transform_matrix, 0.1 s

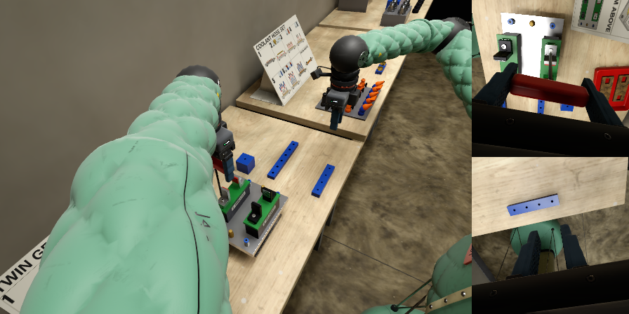R 523 -271 219, -1 1 -100, -1 -100 -1, 28. L 699 93 280, 0 1 -100, 99 -15 0, 83. Base. Camera 376 408 738, 45 -56 -70, -83 -54 -11
right matrix: 1.000 -0.014 -0.010 0.523 -0.014 -1.000 0.008 -0.271 -0.010 -0.008 -1.000 0.219; gripper: 0.028
left matrix: 0.148 0.989 0.004 0.699 0.989 -0.148 0.007 0.093 0.007 0.003 -1.000 0.280; gripper: 0.083
base: 0.000 0.000 0.000

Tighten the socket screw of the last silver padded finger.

right matrix: 1.000 -0.014 -0.010 0.524 -0.014 -1.000 0.007 -0.271 -0.010 -0.007 -1.000 0.219
left matrix: 0.043 0.999 0.010 0.699 0.999 -0.043 0.004 0.093 0.005 0.010 -1.000 0.281; gripper: 0.060
